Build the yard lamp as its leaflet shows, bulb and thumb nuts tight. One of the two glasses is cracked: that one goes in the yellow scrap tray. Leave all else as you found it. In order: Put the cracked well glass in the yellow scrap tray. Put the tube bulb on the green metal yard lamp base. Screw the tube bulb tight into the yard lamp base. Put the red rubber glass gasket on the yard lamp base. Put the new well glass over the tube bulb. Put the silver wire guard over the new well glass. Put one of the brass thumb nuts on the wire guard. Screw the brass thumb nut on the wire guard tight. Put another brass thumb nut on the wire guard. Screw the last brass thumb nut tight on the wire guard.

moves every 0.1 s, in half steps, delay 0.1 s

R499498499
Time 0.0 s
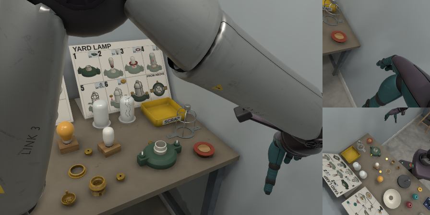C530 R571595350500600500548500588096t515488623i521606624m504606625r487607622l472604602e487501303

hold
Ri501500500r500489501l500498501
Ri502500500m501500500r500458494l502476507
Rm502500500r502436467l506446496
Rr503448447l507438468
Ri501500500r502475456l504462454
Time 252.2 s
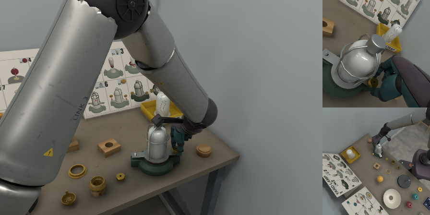C530 R522625402500600500482500598010t512528625i518562626m507544570r490541562l479540557e486509333

Rt502497500i498504500
Rt502495500i500505500
Rt498497500i503503500
Rt492500500i509500500
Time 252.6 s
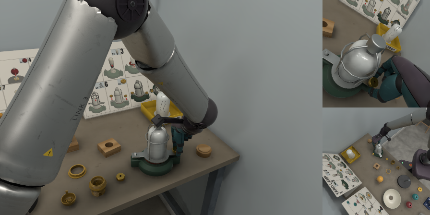C530 R522625401500600500482500598017t514523625i516567626m507544570r490541562l479540557e486509333

Rt486504500i513496500
Rt486507500i513493500
Rt492508499i507493499
Rt500510499i500491498
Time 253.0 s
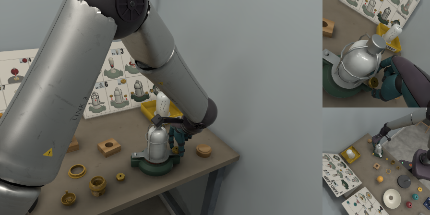C530 R522625401500600500482500598008t499529625i531561626m507544570r490541562l479540557e486509333

Rt507511499i495490498
Rt508510499i494490498
Rt508504500i495493498
Rt508504500i495494498
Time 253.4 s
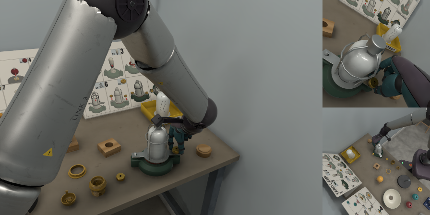C530 R521625402500600500482500598000t502535625i528557626m507544570r490541562l479540557e486509333

Rt509503499i495494497
Rt509503499i494494497
Rt510504499i494494497
Rt510505498i493493497
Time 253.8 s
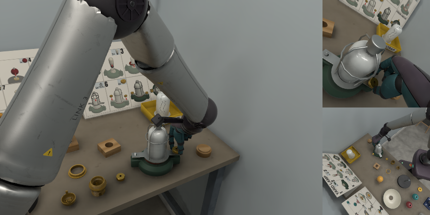C530 R521625402500600500482500598005t506531625i524560626m507544570r490541562l479540557e486509333

Rt510506498i494493497
Rt509507498i495492497
hold
Rt502496500i498502500
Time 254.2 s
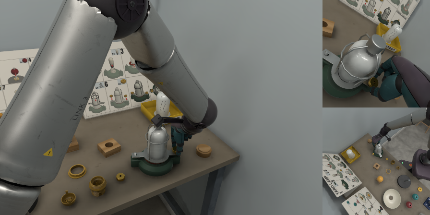C530 R522625402500600500482500598009t514529625i516562626m507544570r490541562l479540557e486509333

Rt501494500i500505500
Rt499494500i501505500
Rt494497500i506502500
Rt488502500i512498500
